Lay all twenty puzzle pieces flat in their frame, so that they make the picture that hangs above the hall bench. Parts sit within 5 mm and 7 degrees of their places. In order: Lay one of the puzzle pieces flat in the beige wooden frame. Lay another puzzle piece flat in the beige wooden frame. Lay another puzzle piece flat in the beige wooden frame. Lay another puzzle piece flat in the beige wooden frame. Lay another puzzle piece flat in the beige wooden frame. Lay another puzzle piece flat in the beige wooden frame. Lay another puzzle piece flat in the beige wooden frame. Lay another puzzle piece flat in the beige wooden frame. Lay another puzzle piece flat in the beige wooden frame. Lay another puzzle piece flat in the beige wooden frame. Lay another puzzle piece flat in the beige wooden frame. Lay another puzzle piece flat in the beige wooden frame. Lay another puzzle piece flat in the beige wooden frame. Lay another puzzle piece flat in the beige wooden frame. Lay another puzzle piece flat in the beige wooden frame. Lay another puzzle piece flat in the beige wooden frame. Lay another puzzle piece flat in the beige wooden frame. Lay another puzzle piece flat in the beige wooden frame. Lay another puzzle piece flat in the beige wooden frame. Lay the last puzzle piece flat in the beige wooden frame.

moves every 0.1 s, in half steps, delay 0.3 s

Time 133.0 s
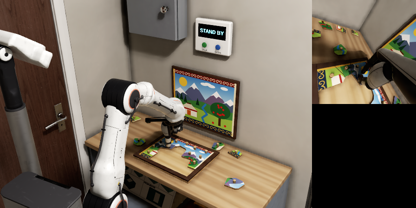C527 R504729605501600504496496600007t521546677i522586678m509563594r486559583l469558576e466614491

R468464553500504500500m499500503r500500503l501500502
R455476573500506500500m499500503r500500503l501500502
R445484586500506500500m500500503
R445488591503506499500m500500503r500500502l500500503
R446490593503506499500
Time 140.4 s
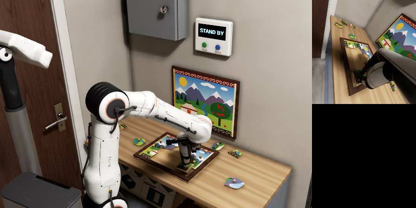C527 R521725554500600505485495599000t521551677i523579679m509563591r485560582l469558574e460608468

hold
hold
R500500500
R499502502
hold
hold
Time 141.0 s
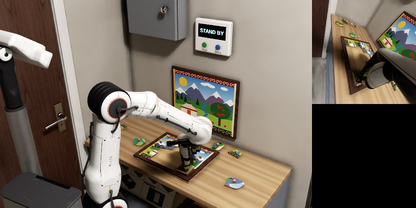C527 R521726555500600504484496599000t521551677i523579679m509563591r485560582l469558574e460608468

hold
R500500500500508500500
R500502500500514500500
R498504499500510500500
R498508499
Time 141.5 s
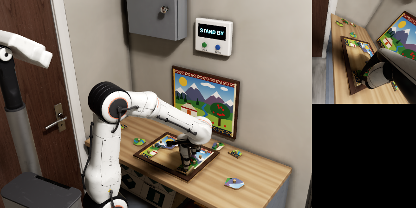C527 R521726555500600504487496599000t521551677i523579679m509563591r485560582l469558574e460608468

R500508500
R500508500
R499506497
R499504497
R500502496
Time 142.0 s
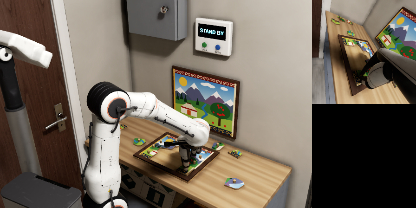C527 R521728555500600504491497600000t521551677i523579679m509563591r485560582l469558574e460608468

R500502496
hold
R499502497
hold
hold
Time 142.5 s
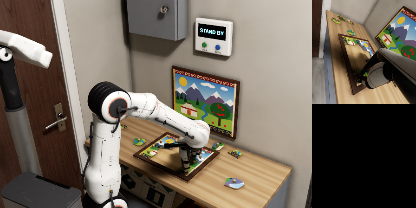C527 R521729555501600504491496600000t521551677i523579679m509563591r485560582l469558574e460608469

hold
Rt501504499i500496499
Rt500499500i500499500
R500496500i500501500
Rt500498500i500501500
Rt500498500i500502500
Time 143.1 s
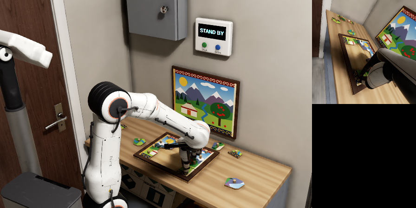C527 R521729554501600504491496600000t521551677i523580679m509563591r485560582l469558574e461608469

R499498497t500497500i499503500
R499490497t500493500i499509499m500498504r500498503l501498503
R502480497500502500500t500496500i499508499m500499507r501497505l501497504
R516468493500508500500m500499506r501496506l501498508
R534462485500514500500r500499507
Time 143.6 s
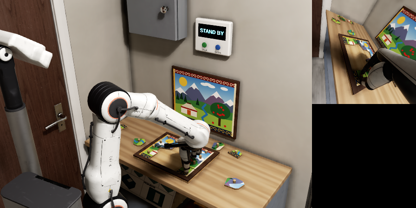C527 R521728554500600504491496600006t521546677i522583679m509563592r486559582l469558575e460608468

R559466476500524500500i499500500m500500503r500500506l500500505
R579476469500532500500i500499500m500500503r499501505
R588486465500532500500m500500503l500500502
R592490462500534500500m499500503
R591500459499536497500m499500503
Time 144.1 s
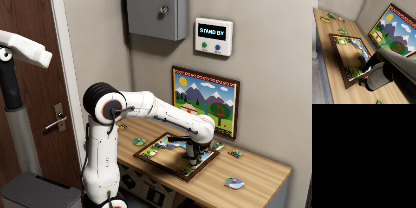C527 R533720549501600504509496600010t521544677i522589678m509562600r486557592l470556583e458608466

R590506459499534497500m500500503
R592510458499534497500m500500503
R591514459499534497500
R572516469497528496500
R547516481497520496500
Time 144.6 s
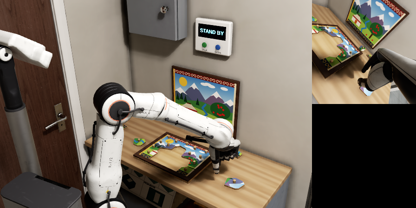C527 R559721538501600504540496591010t521544677i522589678m509561604r486557594l470556584e466609467

R521516491
R506516497499504497500
R500512500
R498504499499500497500
hold
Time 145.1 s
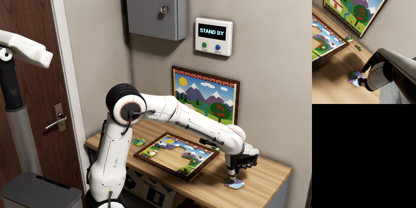C527 R571725533502600503554496584010t521544677i522589678m509561605r486557594l470556584e472611469

hold
hold
hold
R497500501
hold
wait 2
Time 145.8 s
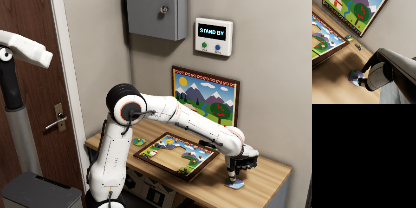C527 R571726533503600503554496584010t521544677i522589678m509561605r486557594l470556584e472611469

R498512503
R497526505t500505500i500497500
R498530503t500507500i500495500
R500522500i500495500
R500512500t500506500i500494500
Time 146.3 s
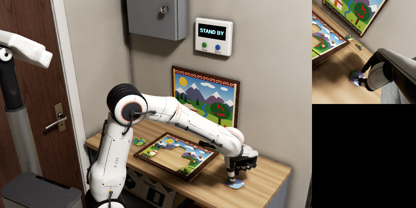C527 R571729534503600503554496584009t521544677i522588678m509561605r486557594l470556584e474611470

R500504500t500506500i501494500
R500502500t500506500i501494500
Rt500504499i500497499
Rt501507497i501494497m500500497r500501497l501500498
Rt501508497i501493497m500499495r500500496l501501496
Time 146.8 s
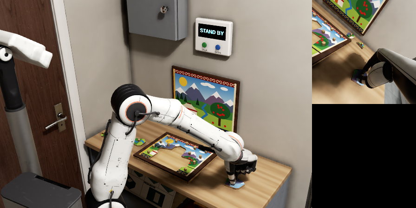C527 R571732534503600503554496584000t521552678i523581679m509561605r486557594l470556584e475612470

Rt501510497i502491498r500500496
Rm500500495r500500496l501501496
R500500500m500500495r500500496l501501497
R498498499r500501496l500501497
R498492499m500500496r500501496l500501497
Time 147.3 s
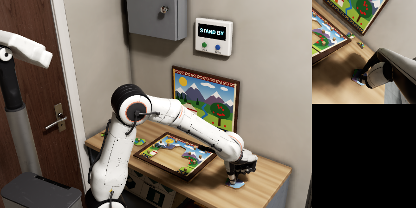C527 R571732534503600502554496584000t521553677i523581679m509561600r486557589l470557580e476612470

R500484500
R500474500m500501497r500501497l500501497
R494466503500494500500
R477460521500480500500t501509498m500501497r500502498
R460458539500464500500
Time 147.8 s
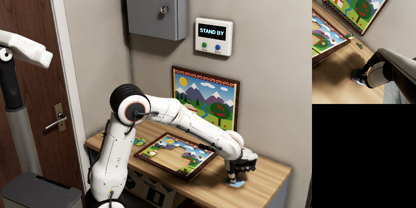C527 R571729534503600503554496584000t521553677i523581679m509562594r486558584l469558576e474611470

R443460557500452500500
R431466569501444503500
R428474576501442503500
R429484577501442503500
R426490580501440503500
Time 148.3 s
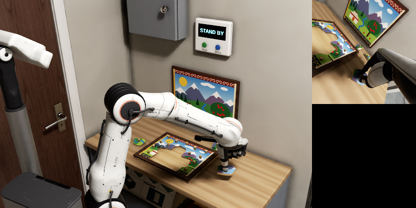C527 R561720545503600503527496596000t521553677i523581679m509563591r486560582l469559574e471610470

R427494578501442503500
R428500576501442503500
R429504573501442503500
R428508576502440505500
R428508576502442505500
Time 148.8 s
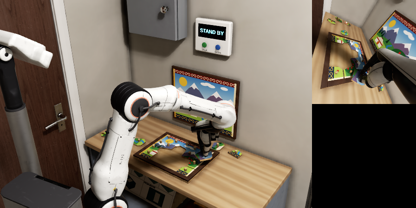C527 R539716568501600503467497594000t521553677i523581679m509563591r486560582l469559574e477614480

R428512575501442503500
R430518571501444503500
R445526557501454503500
R464530535501468503500
R482528515501484503500
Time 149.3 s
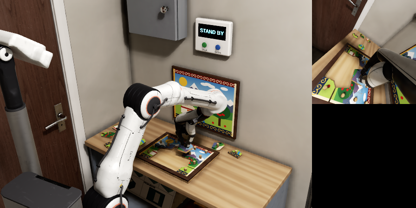C527 R518719589498600503422497562000t521553677i523581679m509563591r486560582l469559574e484623498

R494522503502496501500
R498510499
hold
R501498498
hold
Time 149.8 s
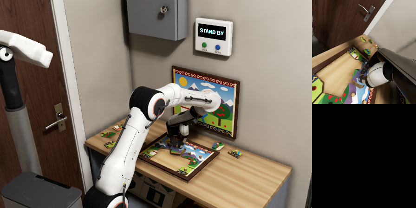C527 R513726593497600502413497550000t521553677i523581679m509563591r486560582l469559574e486628505

hold
hold
Rt502509497i500492497m500501500r499501499
R500498496
hold
R501498498
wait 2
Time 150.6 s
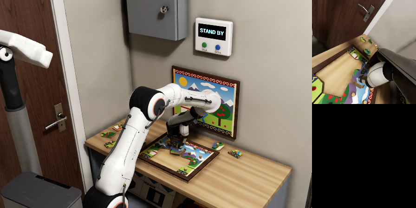C527 R513726593497600503413496550000t522553677i523581679m509563592r485560581l469559574e486628504

R499500493500496500500
R500502491500492500500
R499504493
R499506497
R499508497
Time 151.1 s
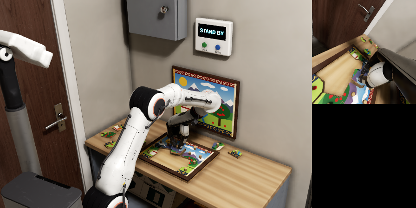C527 R513726593497600503412496548000t522553677i523581679m509564592r485560581l469559574e486629505

R501508498
R502506501
R505504503
R507502504
R509502505
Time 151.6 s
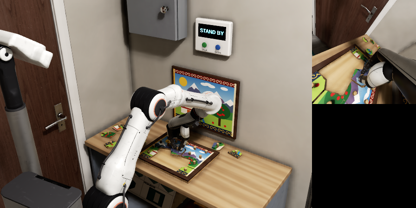C527 R513729592497600502412496547000t522553677i523581679m509564592r485560581l469559574e487629505

R505502503
Rt501506498i501493498
Rt500502499i500498499
Rt500499500i500501500
R501498498t500498500i500501500
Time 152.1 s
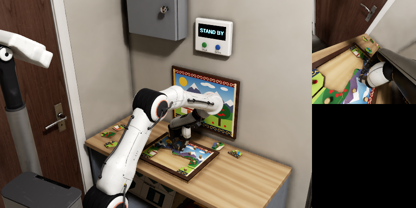C527 R515730594497600502412496547000t522553677i522581679m509564592r485560581l469559574e488631507

Rt500498500i500502500
Rt500497500i500502500
R500496500t500494500i499505499m500499502r500499502l500499502
R500488500t500493500i499507499m500497505r500498506l501497504
R497480501i499505500m500499505r500499505l500499503
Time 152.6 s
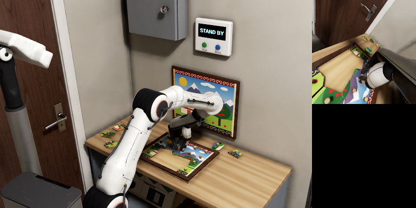C527 R515730594497600502412496547002t522550677i523584679m509564592r485560581l469559574e488631507

R483468506499510502500t500498500r500500505l501497505
R462460518499524502500m500500503r500501505l501498504
R433464534500540500500i500499500m500500503r500500503l501498504
R408476545501552498500m500500503r500500503l501500503
R393484552505558496500m500500503r500499502
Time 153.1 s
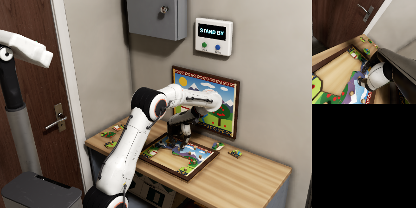C527 R512724596496600502416496555011t522544677i522590679m509562597r486559589l469555580e485628504

R389488555506560494500m499500503l501501502
R400490547506554494500m499500503r500499502
R413490541507548495500m500500503
R422492537506542497500m500500503r500499501
R431494533503536502500m500501503r500499501
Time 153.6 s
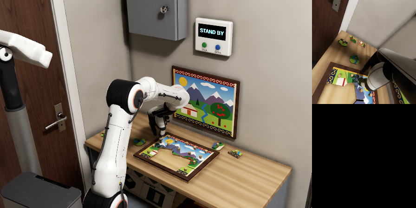C527 R486720610501600503454498589010t522544677i522590679m509561602r486558592l470555584e465616495

R439496530503534504500
R445496529502532505500
R443496528503530506500
R446498527504530509500
R447498525502530513500
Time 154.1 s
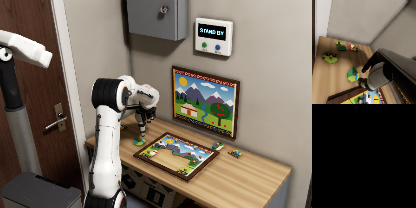C527 R469719620500600503488497599010t522544677i522589679m509562605r486557594l470556584e457613492

R450498525502530513500
R450498525502530513500
R448500524504530514500
R451502523506528515500
R452504524507528516500
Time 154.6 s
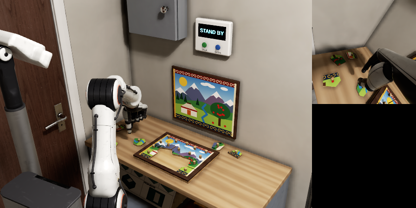C527 R454719627490599505517497598010t522544677i522589679m509562605r486557594l470556584e452614495

R452504524507528516500
R454504520507528513500
R458504518505528512500
R460504519506526510500
R460504519509526509500
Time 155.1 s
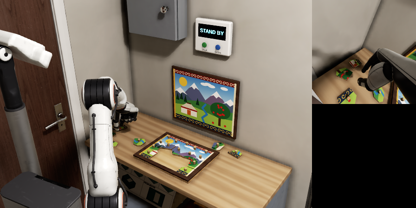C527 R441721634479597514544496590010t522544677i522589679m509562605r486557594l470556584e447616499

R455508519509528509500
R454510518507530508500
R465516513504522505500
R484516505503510502500
R499512497
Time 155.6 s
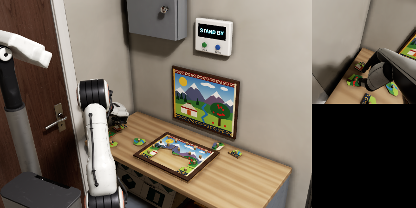C527 R429723640476594526566496575010t522544677i522589679m509562605r486557594l470556584e441619504

R502504497
hold
hold
hold
hold
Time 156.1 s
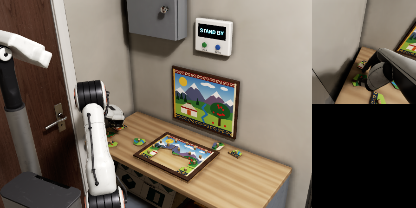C527 R427726641476593528569496572010t522544677i522589679m509562605r486557594l470556584e439620506

hold
R502496497
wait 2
R501500498
R499512497
R497526496t499503500i500495500
R497530496t500506500i501493500
R499522497i501493500
R501512498500500500500t500505500i501493500
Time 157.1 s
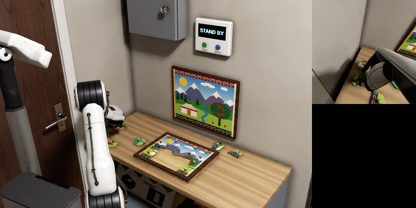C527 R427728641476593528569496572010t522544677i522589679m509562605r486557594l470556584e439621507

R501504498t500505500i501493500
Rt499505500i500498499
Rt499501500i500496499
Rt500504498i501492497m500500499r500500499l500500499
R501504498t500506497i502488497m500499495r500500496l500500496
